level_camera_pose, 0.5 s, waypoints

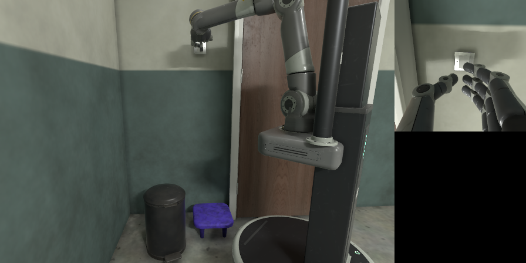R 27 -270 1389, 5 11 99, -100 0 5, 9, tips 0 -17 176, 30 15 178, 0 15 178, -30 15 178. Camera 989, 0 21 98, 100 0 0
R507433597505511599400500505009t500500500i500500500m500500500r500500500

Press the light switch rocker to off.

R507426603505509599400500505009
